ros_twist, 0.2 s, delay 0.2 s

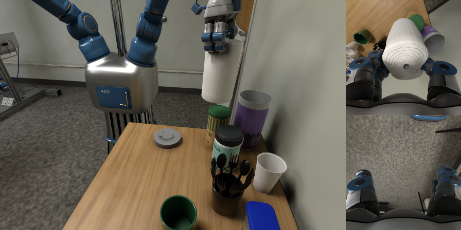R 514 -298 246, 0 0 -100, 0 100 0, 115, tips 0 -72 116, 15 70 117, -15 70 117. L 461 497 403, 9 15 -99, -86 50 0, 47, tips 0 36 116, 15 -35 118, -15 -32 118. Camera 996 445 507, -83 -13 -54, -15 99 0

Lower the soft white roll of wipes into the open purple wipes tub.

right_twist: {linear: {x: 0.000, y: 0.000, z: 0.000}, angular: {x: 0.00, y: 0.00, z: 0.00}}
right_gripper: {position: 0.115}
right_thumb: {thumb_x: 0.000, thumb_y: 0.000, thumb_z: 0.000}
right_index: {index_x: 0.000, index_y: 0.000, index_z: 0.000}
right_middle: {middle_x: 0.000, middle_y: 0.000, middle_z: 0.000}
left_twist: {linear: {x: -0.123, y: 0.193, z: 0.000}, angular: {x: 0.00, y: 0.00, z: 0.00}}
left_gripper: {position: 0.032}
left_thumb: {thumb_x: 0.000, thumb_y: 0.000, thumb_z: 0.000}
left_index: {index_x: 0.000, index_y: 0.000, index_z: 0.000}
left_middle: {middle_x: -0.002, middle_y: -0.006, middle_z: 0.004}
